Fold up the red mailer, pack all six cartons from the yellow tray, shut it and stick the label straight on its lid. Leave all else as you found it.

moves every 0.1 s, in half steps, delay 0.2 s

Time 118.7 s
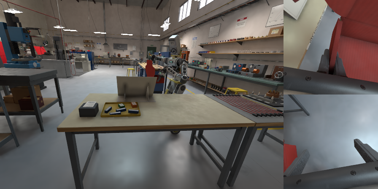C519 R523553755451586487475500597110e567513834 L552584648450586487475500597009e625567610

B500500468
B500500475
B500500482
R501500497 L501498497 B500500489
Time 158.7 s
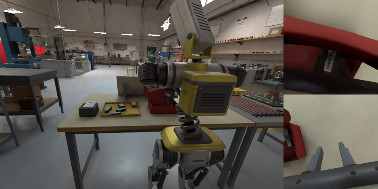C519 R625573497497594534600500509039e684519435 L571616510500600500599500510023e521553459

hold
hold
L500500500500500500515
L500500500500500500508
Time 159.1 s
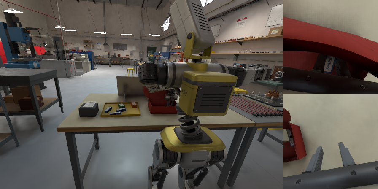C519 R625573497497594534600500509039e684519435 L570618510500600500599500511023e521553458

hold
hold
L500472500
L500420500
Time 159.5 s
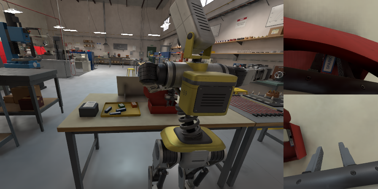C519 R625573497497594534600500509039e684519435 L570618510500600500599500511031e521553458

L483392497500502500500e454466521
L456402488500506500500e430472518
L423436482497510499500e408490506
L396472474497512499500
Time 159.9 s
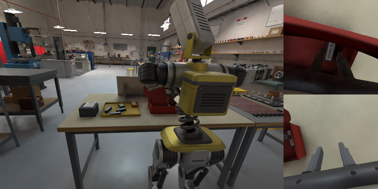C519 R625573497497594534600500509039e685519435 L566599509500600501600500509031e511548462

L381496469498514501500
L375504468498516501500
L375504468498516501500
L377504467498516501500
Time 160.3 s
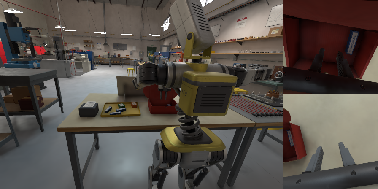C519 R625573497497594534600500509039e685519435 L545595504500600501600500500031e486550458

L378502469500516500500e398492445
L376502470497516499500
L376502470498514501500
L378504469500514500500
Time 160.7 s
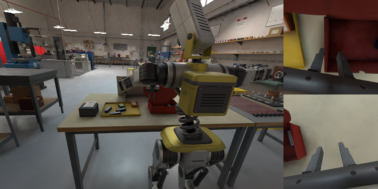C519 R625572497497594534600500509039e685519435 L518595498500600501599500488031e463549446

L382504468500526500500
L385504471498544501500
L390506472498558501519
L390506472500566500500
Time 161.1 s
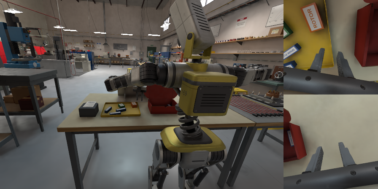C519 R625572497497594534600500509039e685519435 L488596491500600500594500465031e448545431

L390506472500568500500
L391506474500568500500
L416504479501552502500
L462502490501526502500
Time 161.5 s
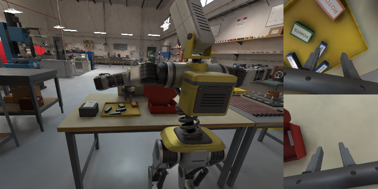C519 R625572497497594534600500509039e685519435 L466597486501600500570500428050e439539417

hold
hold
hold
hold
